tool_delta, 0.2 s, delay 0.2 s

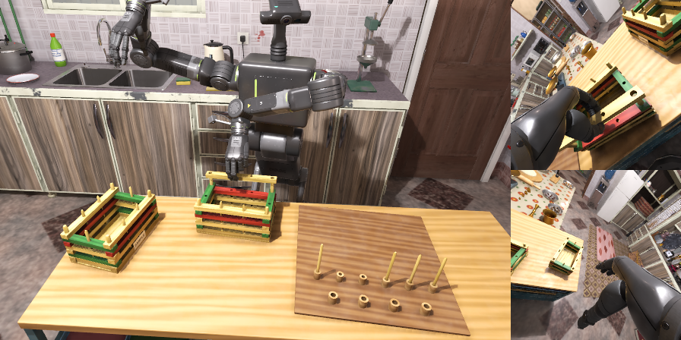R -397 304 1164, 0 100 0, -39 0 -92, 96, tips 15 -12 123, 21 106 124, 4 106 125, -13 107 122, -28 104 102. L -58 655 993, 8 100 -4, 18 2 98, 18, tips 15 -32 124, 24 -64 125, 6 -64 125, -10 -43 56, -22 -41 51. Base. Camera 806, 1 54 84, 100 -2 0

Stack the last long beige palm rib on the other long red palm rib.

R500500500t500500500 L500502503501504500485t501488497i499506499m500506498r500500500l501501501 B500500500
